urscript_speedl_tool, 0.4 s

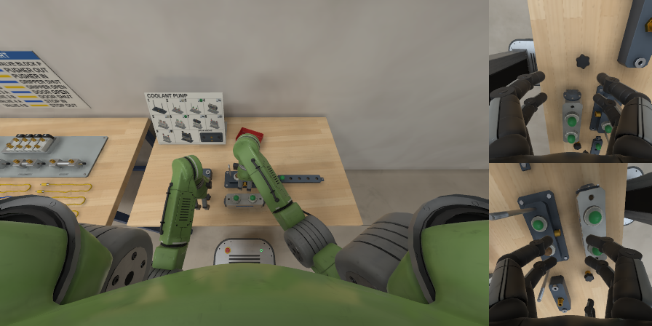R 10 675 298, 1 100 0, -17 0 -99, 47, tips 18 -32 146, 18 30 146, -18 30 146, -18 -30 146. L -174 692 233, 0 100 0, 0 0 100, 74, tips 19 45 147, 18 -45 147, -18 -45 146, -18 45 147. Base. Head 0 60. Camera 833, 0 87 50, 100 0 0

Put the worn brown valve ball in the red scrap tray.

speedl(in_tool([-0.061, -0.091, 0.038, 0.00, -0.01, 0.18]), a=5) # right
rq_move(164) # right
set_thumb([0.000, 0.017, -0.002]) # right
set_index([0.000, -0.023, -0.002]) # right
set_middle([0.000, -0.023, -0.002]) # right
set_ring([0.000, 0.025, -0.002]) # right
speedl(in_tool([0.001, 0.001, 0.001, 0.00, 0.00, 0.00]), a=5) # left
rq_move(104) # left
set_thumb([0.000, 0.000, 0.000]) # left
set_index([0.000, 0.000, 0.000]) # left
set_middle([0.000, 0.000, 0.000]) # left
set_ring([0.000, 0.000, 0.000]) # left
set_base([0.000, 0.000, 0.000])
set_head([0.00, 0.00])
